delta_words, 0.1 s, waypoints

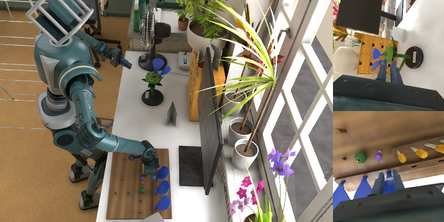R 6 1317 856, 17 98 1, -4 0 100, 24. L -158 1165 1511, 84 24 -48, -21 97 12, 11. Base. Camera 2111, 4 71 70, 100 -6 0

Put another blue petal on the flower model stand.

R right 2 down 16 tipaway 0 L right 0 tipaway 0 B500500500
